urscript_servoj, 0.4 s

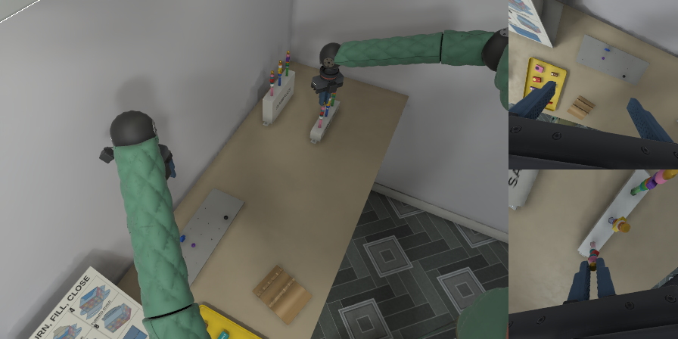R joints 66 87 -85 83 91 -70 -136, 609 -863 182, 0 0 -100, -75 -66 0, 11. L joints 71 0 -51 70 56 -116 55, 889 -150 421, 0 0 -100, 0 -100 0, 110. Torso joints 834. Base. Camera 501 207 1123, 22 -56 -80, -94 -33 -2
servoj([1.1572, 1.5240, -1.4855, 1.4500, 1.5863, -1.2302, -2.3657]) # right
rq_move(229) # right
servoj([1.2463, 0.0027, -0.8956, 1.2253, 0.9713, -2.0289, 0.9607]) # left
rq_move(0) # left
set_torso([0.834])
set_base([0.000, 0.000, 0.0000])

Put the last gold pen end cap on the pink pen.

servoj([1.1539, 1.5250, -1.4867, 1.4531, 1.5861, -1.2253, -2.3633]) # right
rq_move(237) # right
servoj([1.2465, 0.0023, -0.8957, 1.2238, 0.9712, -2.0284, 0.9601]) # left
set_base([0.000, 0.000, -0.0001])
